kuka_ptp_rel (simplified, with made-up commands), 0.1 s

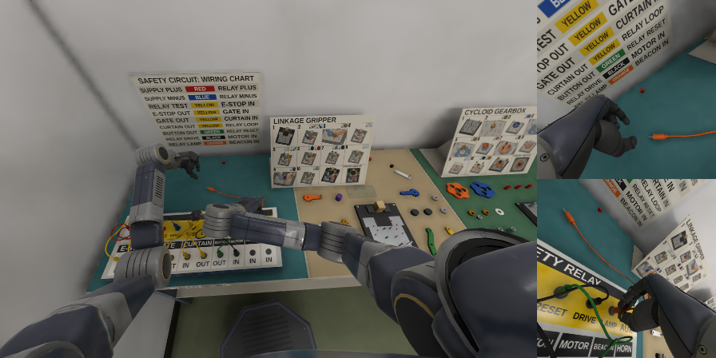R joints -3 36 -68 85 -7 -110 79, 431 -14 82, -8 -23 -97, 93 -38 2, 3, tips 15 36 124, 23 52 125, 6 57 126, -10 43 56, -22 42 51. L joints 7 43 -7 57 19 -65 -12, 665 175 104, -3 -12 -99, -98 20 0, 12, tips 15 -28 125, 15 -66 125, 6 -44 74, -10 -40 66, -21 -39 59. Torso joints 703. Base. Head -11 52. Camera 108 -14 708, 61 -12 -78, -19 -98 0

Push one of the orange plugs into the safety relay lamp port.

R: PTP_REL {A1 -0.13, A2 0.01, A3 0.04, A4 -0.15, A5 0.02, A6 0.07, A7 0.08}
R: GRIP(0.0)
L: GRIP(12.0)
